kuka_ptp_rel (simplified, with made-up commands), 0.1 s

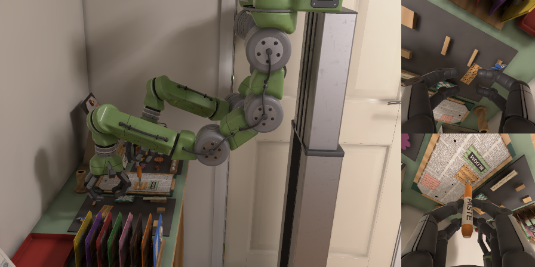R joints -23 -22 49 88 45 -111 -73, 466 12 108, 30 30 -91, -70 71 0, 10, tips 18 -13 146, 18 13 146, -18 6 143, -18 -5 143. L joints -1 -1 40 69 132 136 -26, 521 178 63, 3 -5 -100, 92 40 1, 28, tips 18 22 130, 18 -22 131, -18 -22 131, -18 22 131. Torso joints 730. Base. Camera 214 1317 727, 3 -93 -37, -100 -4 2

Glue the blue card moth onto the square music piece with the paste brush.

R: GRIP(0.0)
L: PTP_REL {A1 -0.22, A2 4.57, A3 -3.02, A4 -4.03, A5 1.24, A6 -3.94, A7 -1.78}
L: GRIP(27.6)
